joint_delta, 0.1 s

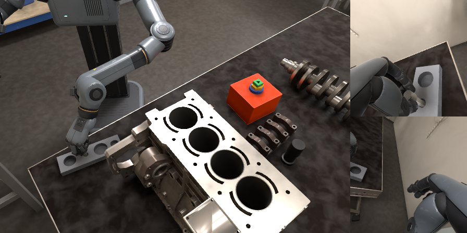R joints 28 55 -10 129 47 -98 44, 543 -251 947, 0 0 -100, 100 0 0, 96, tips 17 -13 122, 29 106 123, 6 107 125, -18 107 121. L joints 63 37 -66 83 54 -54 32, 685 18 777, 0 1 -100, -85 52 1, 11, tips 16 -33 123, 25 -61 125, 6 -59 124, -13 -41 61. Torso joints 522. Camera 1214 274 1568, -63 8 -77, 10 100 3

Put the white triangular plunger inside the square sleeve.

R500500500501500500500500 L528523503529518471518489t502483495i499510497m500508497r500500498
